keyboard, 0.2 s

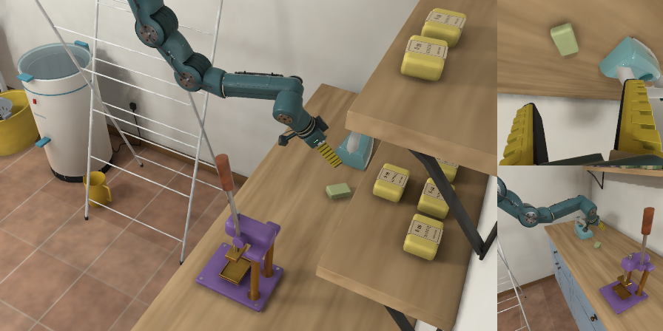R 265 934 1100, 62 77 17, -26 0 97, 92. Camera 1110, 2 67 74, 100 -2 0

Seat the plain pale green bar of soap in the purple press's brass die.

> f20
